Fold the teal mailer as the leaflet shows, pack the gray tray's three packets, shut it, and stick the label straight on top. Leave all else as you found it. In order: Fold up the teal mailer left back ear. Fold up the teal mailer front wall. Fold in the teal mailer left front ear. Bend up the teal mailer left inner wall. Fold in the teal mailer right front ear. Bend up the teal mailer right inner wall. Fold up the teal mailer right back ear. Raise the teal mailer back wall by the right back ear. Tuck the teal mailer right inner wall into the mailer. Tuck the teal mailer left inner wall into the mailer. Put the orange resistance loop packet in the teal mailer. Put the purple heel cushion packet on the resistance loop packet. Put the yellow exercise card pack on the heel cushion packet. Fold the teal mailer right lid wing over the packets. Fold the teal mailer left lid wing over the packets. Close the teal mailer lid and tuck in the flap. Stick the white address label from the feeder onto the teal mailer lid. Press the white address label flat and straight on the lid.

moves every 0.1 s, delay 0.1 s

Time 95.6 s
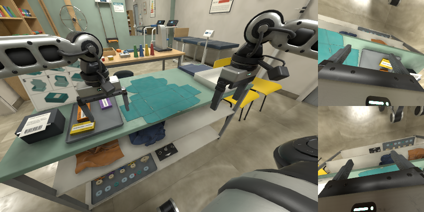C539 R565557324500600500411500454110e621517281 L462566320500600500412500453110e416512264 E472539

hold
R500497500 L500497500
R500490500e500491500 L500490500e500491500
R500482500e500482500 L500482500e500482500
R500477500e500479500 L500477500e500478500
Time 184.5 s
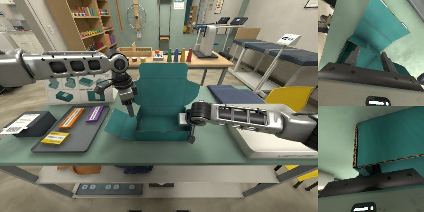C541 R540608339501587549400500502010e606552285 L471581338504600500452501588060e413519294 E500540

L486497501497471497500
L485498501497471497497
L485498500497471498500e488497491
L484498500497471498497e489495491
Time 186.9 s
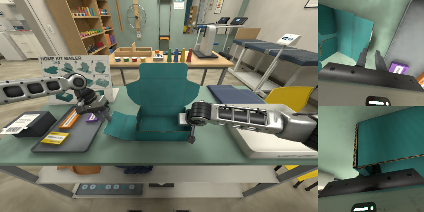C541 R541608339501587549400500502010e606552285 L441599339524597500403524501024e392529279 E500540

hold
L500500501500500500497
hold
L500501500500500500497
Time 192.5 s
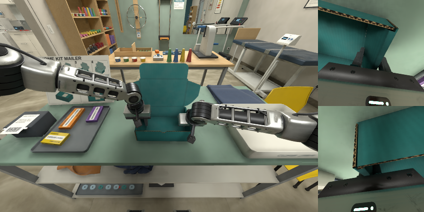C541 R541608339501587549400500502009e606552284 L484607339498598517400498502037e430518301 E500540

L495501501500501498466
L494501500500501493500
L494502499500501491500
L498500500500501496500
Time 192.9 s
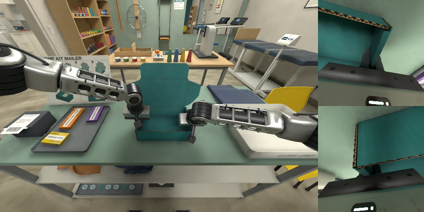C541 R541608339502587549400500502009e606552285 L481607339502598518400502502009e423519299 E500540

L499500500500500500500
L501500501500500501500
L502500501500500502500
hold
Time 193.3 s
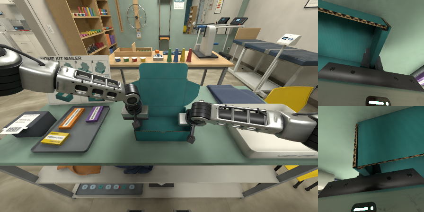C541 R541608339501587549400500502009e606552285 L480607339500598518400500502009e425518300 E500540

hold
L501500501510500501509e495499498
L501500501520500500500e492500497
L502500501524500499509e489508497
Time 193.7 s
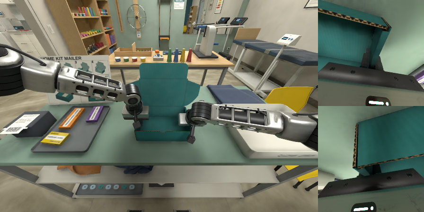C541 R541608339501587549400500501009e606552284 L480607340499596527400499502010e423518299 E500540

L502501500521501499500
L503505499513501499500
L503511499
L502516498
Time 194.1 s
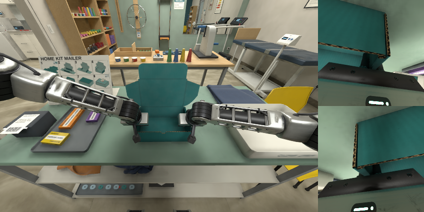C541 R541608339500587549400500501009e606552284 L480607340500587550400499501010e421522299 E500540

L502520498
R500504501 L502519498
L502517499
L502507499
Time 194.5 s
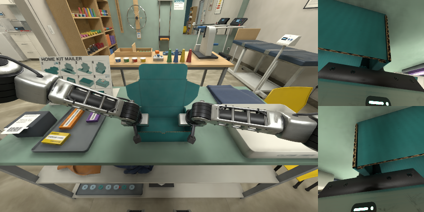C541 R541608340500587549400500501009e606552285 L480608341500587549400499501010e421522300 E500540

L502497499
L502495500
L503495500
hold
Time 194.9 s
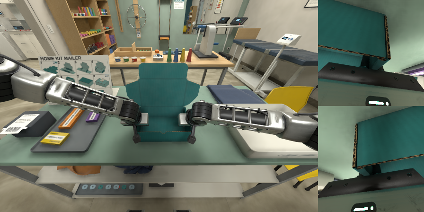C541 R541607339500587549400500501009e607552284 L480607340500588548400499501010e420521299 E500540

hold
R501502500501501499519 L503498498502500499518
R501500499 L503493496501499499500
R501498498500500500500 L501475495493500500500
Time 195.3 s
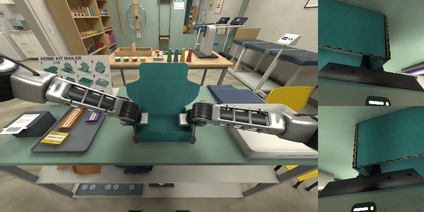C541 R541607339500587550400500501028e607552284 L481606339500587549400500501028e420521298 E500540

R501493498499500500500 L498457496485500500540
R501474498492500500500 L493450495482500500540
R501456497485499500500 L484454493481500500520
R503448497484494500500 L468470491485500499500e475487481
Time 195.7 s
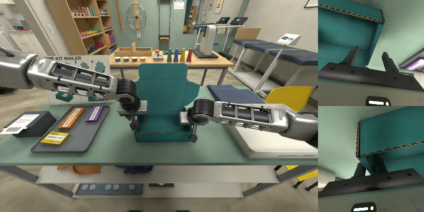C541 R541600338500591542400500501028e607546286 L478589337500595530400499500078e415511294 E500540

R506451497486488500500 L453486490490500499500
R510462499493480501500 L446496493492499500500
R513474500499474503500 L445501498493499500500
R515481501503471504500 L446506505495500501500e474508479
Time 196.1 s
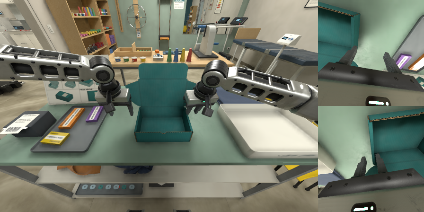C541 R545581337491596527403498478028e611538283 L459583334500599515400500500078e400512283 E500540

R515483501504471505500 L446509510496500501500
R515484501504471505500 L447511514497499500500
R515484501505470504500 L448512515497499500500
R515484501505470504500 L449512516497500501500
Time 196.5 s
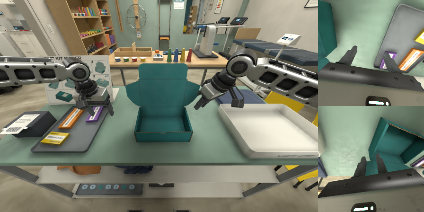C541 R551573337473593525422494438028e619537275 L435587339501600509400501499078e392517277 E500540

R515484501504471504500 L449511516498500501500e495508496
R514484504504471504500 L448512515498500500500e497507498
R514483509505470504527 L448512515498500500500e501507504
R512483519505471504500 L448512516497499501500e505509508
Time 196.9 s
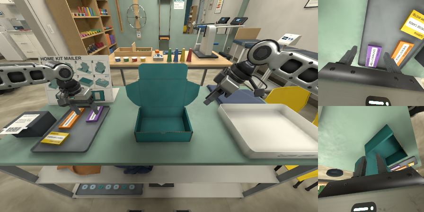C541 R557566338458589515457495410028e620537274 L412592346501600505400501499078e391520276 E500540

R509483529504473504500 L450511516497499501500
R504486537503478503500 L453511515498500500500
R500488542503483502500 L455510514498500500500
R498493532502489501500 L468507510
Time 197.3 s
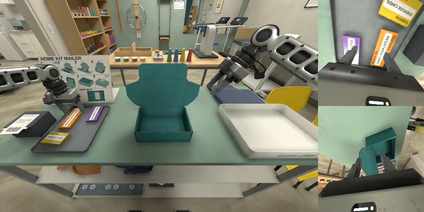C541 R561559351449586502492498400055e607534287 L391597352501600501400501498078e396527283 E500540

R499498514 L486503504
R501500503
L500499500
R500500501501500500500
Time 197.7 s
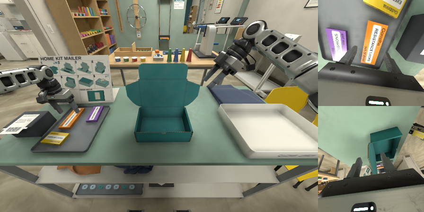C541 R561558357448586500499500400055e603532290 L385598354500600500400500498078e398529285 E500540

L500509501
L500522500
L500527500
L500524501
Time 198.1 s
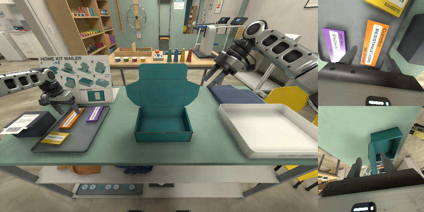C541 R561558358448586501499500400055e603532290 L385604354500600500400500498078e399533286 E500540

L500514501
L500506500
hold
L500500499500500500466
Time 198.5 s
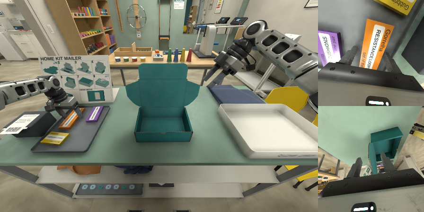C541 R561558358448586501499500400055e603533290 L385609354500600500400500498078e400535286 E500540

hold
hold
hold
hold
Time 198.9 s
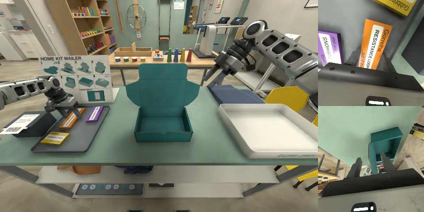C541 R561558358448586501499500400055e603533290 L385609354500600500400500498056e399535286 E500540

L501488500
Re501500500 L503469500e495480496
R500500499 L509457498
L518457495
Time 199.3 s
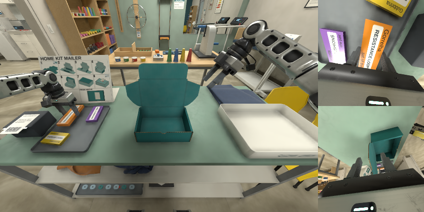C541 R561557357448586501499500400055e603532290 L387598354500600500400500498056e397528284 E500540

L517470495
hold
L501499499
hold
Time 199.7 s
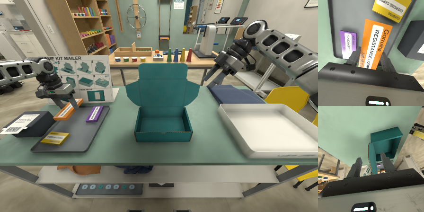C541 R561557357448586501499500400055e603532290 L391591352500600500400500498056e395523281 E500540

L501499500
L514498496500505500500
L534497489500513500500
R500500500 L547495485500518500500e493489489
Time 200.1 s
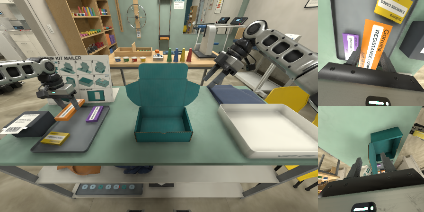C541 R561557357448586501499500400055e603532290 L398590350500600500400500507056e393522279 E500540

L551494483500520500500e497487494
L551495483499520500500
L551496483499519500500
L551496484500519499500
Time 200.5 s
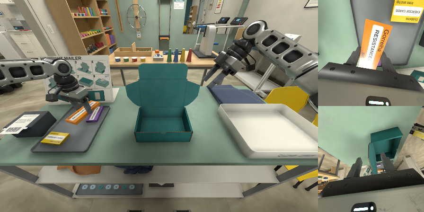C541 R561558357448586501499500400055e603532290 L420588343499600500407499536056e393518278 E500540

L551495484500519499500
L551494483500519500500e511492510
L551494484500520500500e514490512
L551495486499520499500e517492515
